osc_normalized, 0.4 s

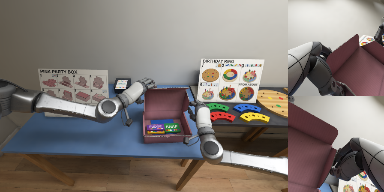R 580 -241 957, 87 10 -48, 49 -17 85, 4, tips 17 40 134, 25 60 135, 7 61 136, -11 61 132. L 603 -21 1029, 62 -44 -65, -40 54 -74, 82, tips 11 -1 134, 25 -100 136, 7 -100 135, -11 -100 132. Base. Head 0 41. Camera 139 0 1425, 75 0 -66, 0 -100 0

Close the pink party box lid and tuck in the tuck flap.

[0.006, 0.035, 0.008, 0.000, 0.000, 0.000, 0.91, 0.000, 0.000, 0.000, -0.001, 0.004, 0.006, 0.000, 0.000, 0.000, 0.000, 0.000, 0.000, -0.020, -0.026, 0.010, 0.019, -0.046, -0.003, -0.54, 0.006, -0.003, 0.005, 0.000, 0.000, 0.000, 0.000, 0.000, 0.000, 0.000, 0.000, 0.000, 0.000, 0.000, 0.000, 0.000, 0.000]
